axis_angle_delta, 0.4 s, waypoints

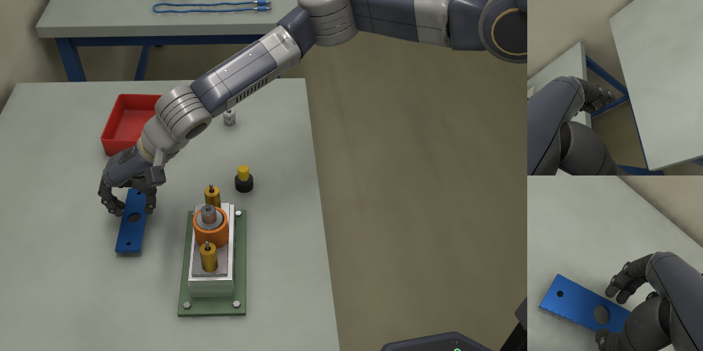R 666 -293 51, 0 1 -100, 97 -24 0, 36, tips 15 21 124, 24 72 125, 6 73 125, -10 40 66, -21 39 59. L 413 302 276, 0 0 -100, -100 0 0, 96, tips 15 12 123, 21 -106 124, 4 -106 125, -13 -107 122, -28 -104 102. Base. Camera 540 358 760, -12 -69 -71, -98 18 -1

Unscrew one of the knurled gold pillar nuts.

right position: -4.5 1.5 6.0; rotation: 0.00 0.01 -1.00 38.9; gripper: 2.9; thumb: 0.1 0.7 -0.1; index: 0.0 -0.5 -0.1; middle: 0.0 -0.5 -0.1; ring: 0.0 0.1 -0.1; little: 0.0 0.0 -0.1
left position: 0.0 0.1 0.0; rotation: 0.14 0.95 -0.30 0.1
base: 0.0 0.0 0.0
